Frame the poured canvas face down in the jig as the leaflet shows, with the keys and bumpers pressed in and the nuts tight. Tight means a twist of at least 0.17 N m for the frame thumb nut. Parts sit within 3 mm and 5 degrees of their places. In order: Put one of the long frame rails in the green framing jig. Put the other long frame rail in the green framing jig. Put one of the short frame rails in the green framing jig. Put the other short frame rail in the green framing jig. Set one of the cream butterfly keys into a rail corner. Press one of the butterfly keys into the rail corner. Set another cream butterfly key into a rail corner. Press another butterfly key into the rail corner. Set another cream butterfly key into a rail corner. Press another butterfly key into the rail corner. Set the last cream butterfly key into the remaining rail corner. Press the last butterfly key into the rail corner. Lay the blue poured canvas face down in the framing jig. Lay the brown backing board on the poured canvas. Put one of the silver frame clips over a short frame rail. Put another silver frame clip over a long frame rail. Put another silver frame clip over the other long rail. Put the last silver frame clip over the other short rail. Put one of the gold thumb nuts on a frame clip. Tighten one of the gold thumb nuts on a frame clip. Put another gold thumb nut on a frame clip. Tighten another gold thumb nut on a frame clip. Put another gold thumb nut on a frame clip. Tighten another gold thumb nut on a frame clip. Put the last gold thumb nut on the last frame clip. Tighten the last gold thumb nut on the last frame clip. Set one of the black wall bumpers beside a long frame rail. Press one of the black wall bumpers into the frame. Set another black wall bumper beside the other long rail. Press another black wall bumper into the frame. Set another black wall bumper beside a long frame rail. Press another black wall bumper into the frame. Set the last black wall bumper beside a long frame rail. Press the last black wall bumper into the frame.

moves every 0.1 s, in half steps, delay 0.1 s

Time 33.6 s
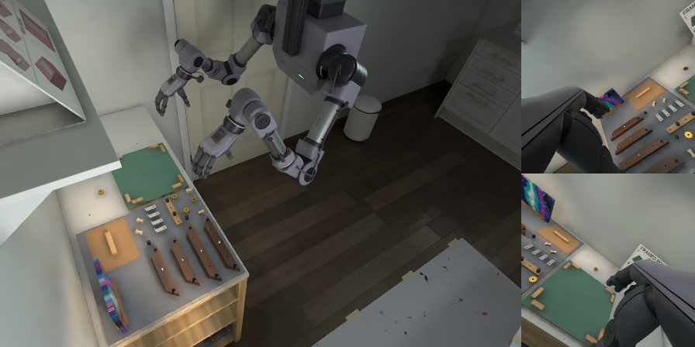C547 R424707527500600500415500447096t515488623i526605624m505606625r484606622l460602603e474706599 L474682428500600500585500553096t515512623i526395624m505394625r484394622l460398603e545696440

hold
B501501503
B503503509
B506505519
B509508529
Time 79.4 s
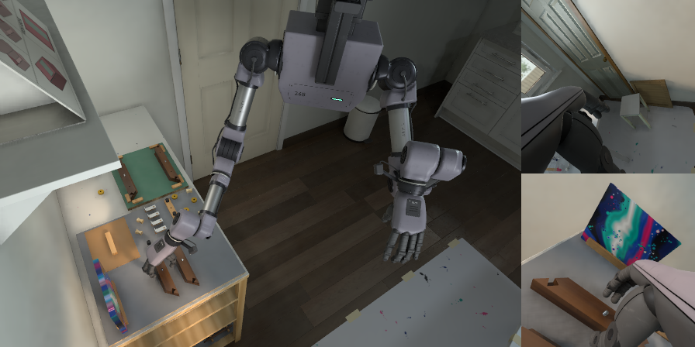C547 R431776383497600498415496447052t515514624i524581625m505581626r489540566l473538559e484707470 L593676363500600500514500599096t515512623i526395624m505394625r484394622l460398603e630691425

hold
hold
hold
Rt500505500i500497500m500496500
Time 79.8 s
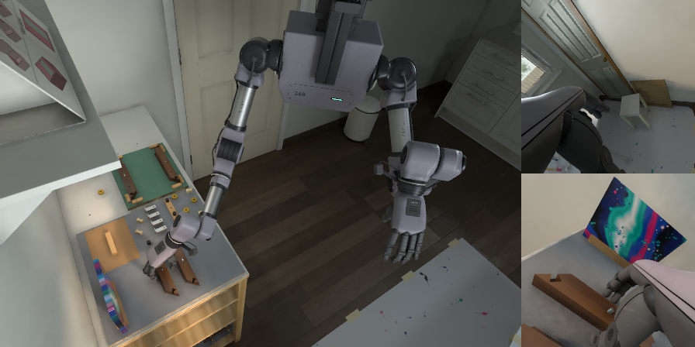C547 R431778383497600497415496447052t515514624i524581625m505581626r489540566l473538559e484707469 L593676363500600500514500599096t515512623i526395624m505394625r484394622l460398603e630691425

Rt500506500i500495500m500495500
Ri500495500m500495500
Rt500504500i500495500m500495500
Rt500503500i500495500m500495500
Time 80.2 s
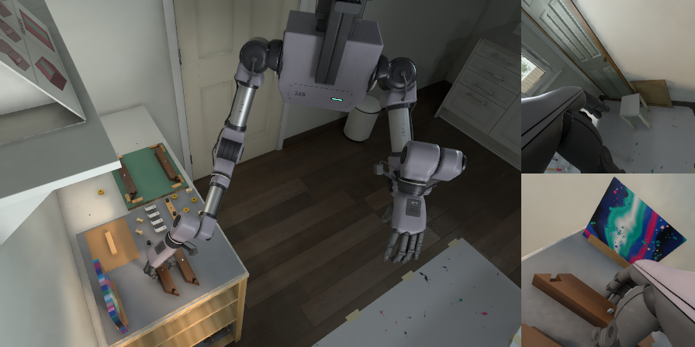C547 R431778383497600497415496447041t515519624i523576625m505575626r489540566l473538559e484707469 L593676363500600500514500599096t515512623i526395624m505394625r484394622l460398603e630691425

Rt500503500i500495500m500494500
Rt500503500i500495500m500494500
Rt499503500i500495500m500494500
Rt499504500i500495500m500494500
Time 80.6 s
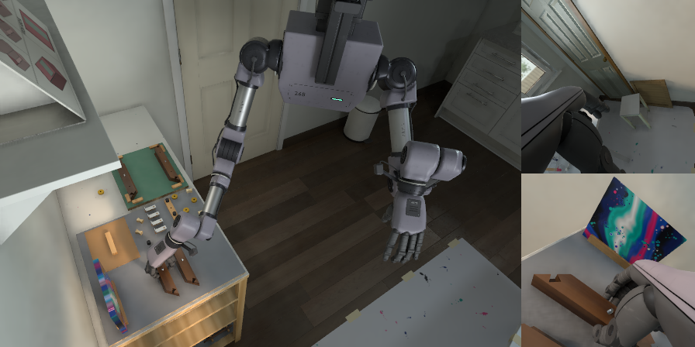C547 R431778383497600497415496447031t515523624i522569625m505568626r489540566l473538559e484707469 L593676363500600500514500599096t515512623i526395624m505394625r484394622l460398603e630691425

Rt500499500i499495500m500500499
Rt501507499i500497499m500496498
Rt502523494i499491497m500489496r500500497l500500498
Rt504536487i499484494m500483493
R500494500t504539484i499481494m500481492r500500497l500500497
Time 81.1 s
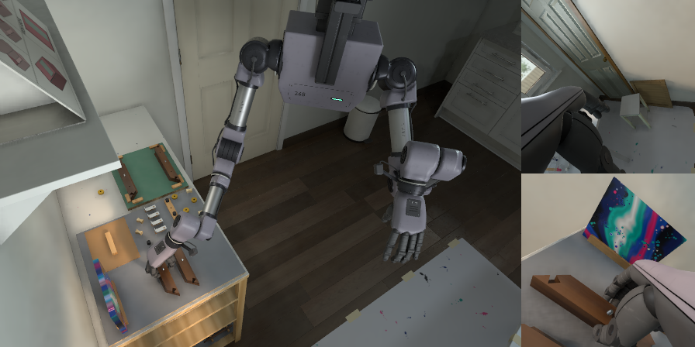C547 R431778383497600497415496447027t515524624i522566625m505566625r489540565l473538559e484707469 L593676363500600500514500599096t515512623i526395624m505394625r484394622l460398603e630691425

R500484500i498480493m500480491r500500497
R500470500l500500498
R500456498r500500497l500500498
R500444498t505538484r500500497l500500498
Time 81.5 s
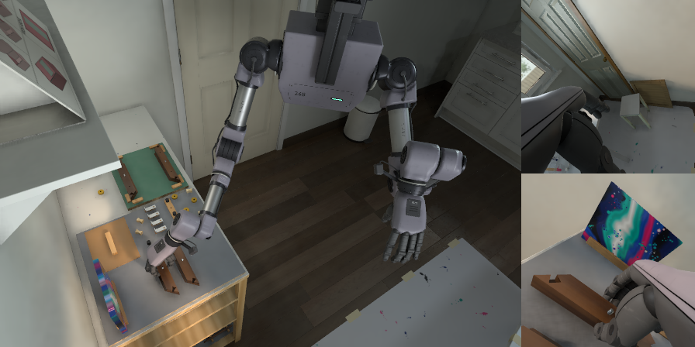C547 R431774383497600497415496447026t514525624i522566625m505566625r489540561l473538556e484707470 L593676363500600500514500599096t515512623i526395624m505394625r484394622l460398603e630691425

R500448498
R502464500r500501497l500501498
R502476500
hold
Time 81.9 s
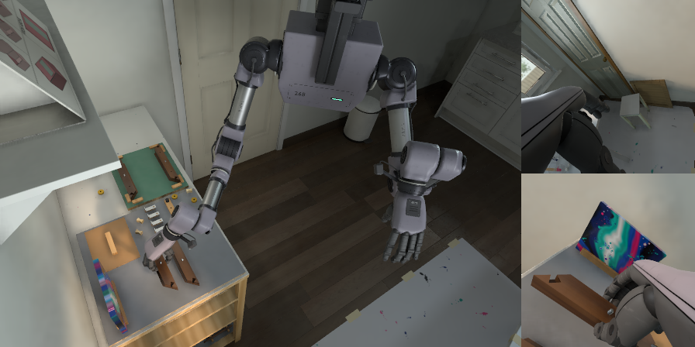C547 R431764383497600497415496447026t515525624i522566625m505566625r488541558l473538553e483708473 L593676363500600500514500599096t515512623i526395624m505394625r484394622l460398603e630691425

Rr500501499l500501498
hold
hold
R493496515500508500500
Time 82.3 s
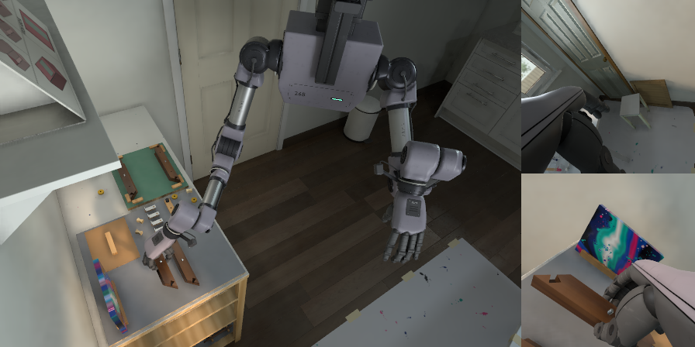C547 R431763383497600497415496447026t515525624i522566625m505566625r488542556l472539551e483708473 L593676363500600500514500599096t515512623i526395624m505394625r484394622l460398603e630691425

R489490533500516500500
R484490560500528500500
R480492576500536500500
R477494587502542500500
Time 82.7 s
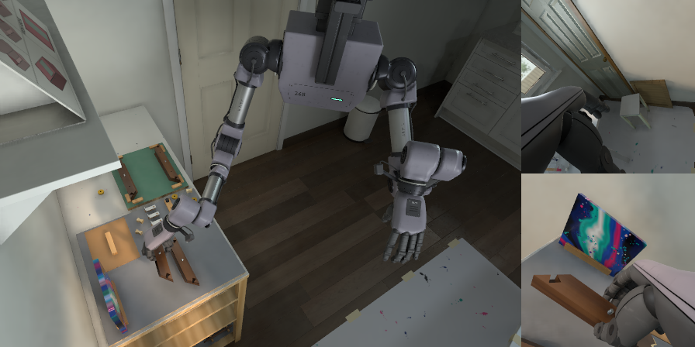C547 R428761392497600497408496460026t515525624i522566625m505566625r488542556l472539551e482709478 L593676363500600500514500599096t515512623i526395624m505394625r484394622l460398603e630691425

R475496589502544500500
R473498589500544500500
R473502591500544500500
R473502591502546500500
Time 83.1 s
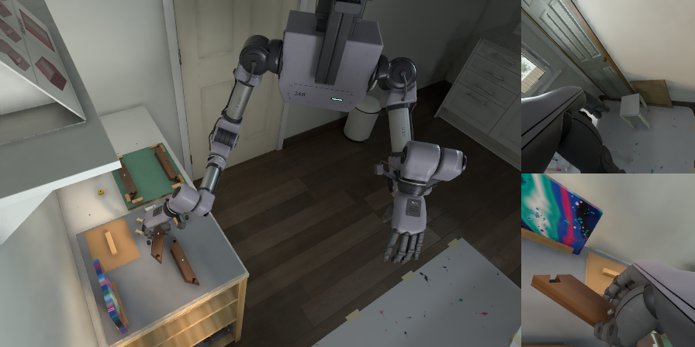C547 R423760411496600498400496492026t515525624i522566625m505566625r488542556l472539551e478710490 L593676363500600500514500599096t515512623i526395624m505394625r484394622l460398603e630691425

R475502591502546500500
R475500589502544500500
R473498591502544498500
R473498587500544498500
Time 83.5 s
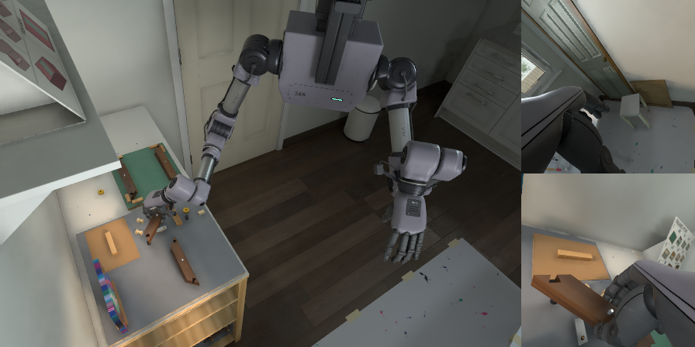C547 R418761431496600500403496525026t515525624i522566625m505566625r488542556l472539551e472708501 L593676363500600500514500599096t515512623i526395624m505394625r484394622l460398603e630691425

R473500591500544500500
R471502593502544500500
R471502591502544500500
R471500591502544500500
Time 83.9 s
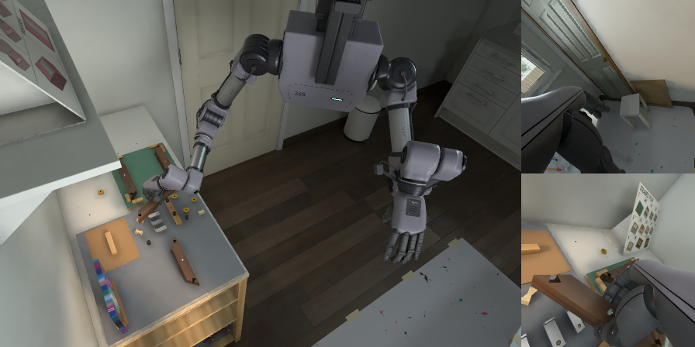C547 R412761451497600501417497555026t515525624i522566625m505566625r488542556l472539551e463703512 L593676363500600500514500599096t515512623i526395624m505394625r484394622l460398603e630691425

R475504589502544498500
R476514583500542498500
R478526577500538500500
R485532556502526500500
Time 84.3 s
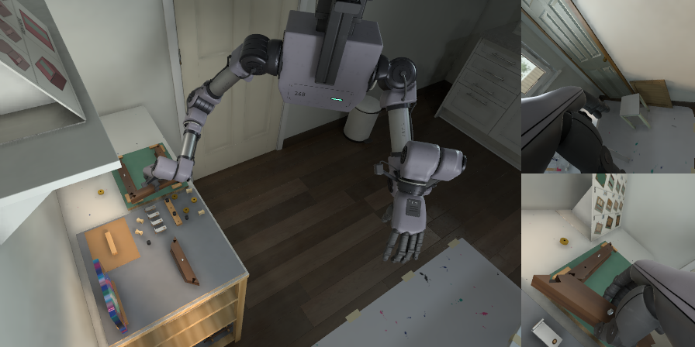C547 R406763469497600501438497579026t515525624i522566625m505566625r488542556l472540551e453693521 L593676363500600500514500599096t515512623i526395624m505394625r484394622l460398603e630691425

R495528533502516500500
R499518514500508500500
hold
hold
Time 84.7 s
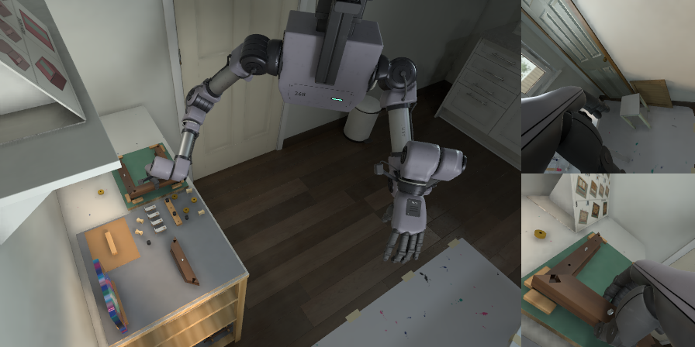C547 R405768476497600502447497585026t515525624i522566625m505566625r488542556l472540551e452692523 L593676363500600500514500599096t515512623i526395624m505394625r484394622l460398603e630691425

hold
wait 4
R500506498
R500512498
R498514500t506538484m500481492r500501500l500501500
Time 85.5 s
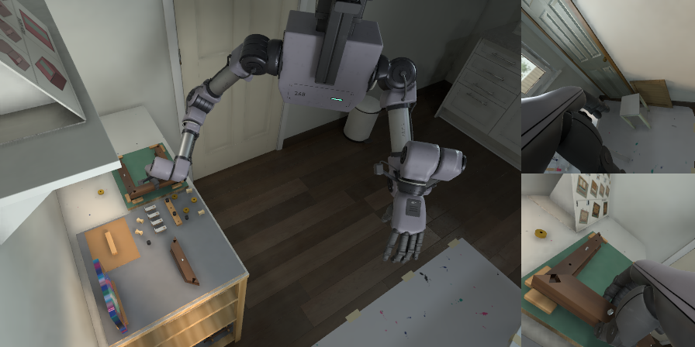C547 R405769475497600502447497585026t515525624i522566625m505566625r488542556l472540551e452692522 L593676363500600500514500599096t515512623i526395624m505394625r484394622l460398603e630691425

R498516504
R497512506
R495508509
R493502509
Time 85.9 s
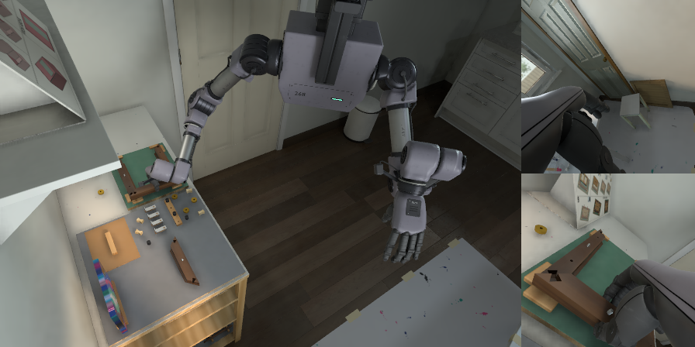C547 R404772476497600502447497585026t515525624i522566625m505566625r488543556l472540551e454694521 L593676363500600500514500599096t515512623i526395624m505394625r484394622l460398603e630691425

R495502509
R496504504
R498504502
R500508500
